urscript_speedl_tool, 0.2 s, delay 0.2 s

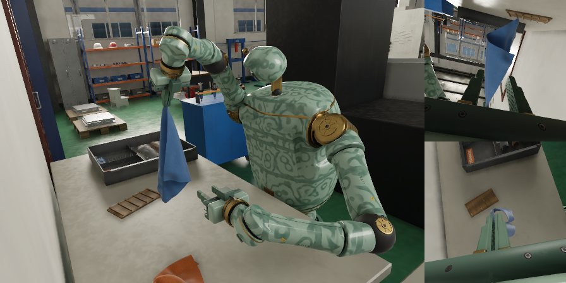R -157 160 884, -30 82 49, 85 0 52, 2. L -39 397 713, -52 4 85, -85 0 -52, 38. Base. Camera 570, -2 32 95, 100 7 0

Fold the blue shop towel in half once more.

speedl(in_tool([-0.006, -0.003, -0.006, 0.12, 0.00, -0.18]), a=5) # right
rq_move(255) # right
speedl(in_tool([0.003, -0.001, 0.002, 0.00, 0.00, 0.00]), a=5) # left
rq_move(177) # left
set_base([0.000, 0.000, 0.00])
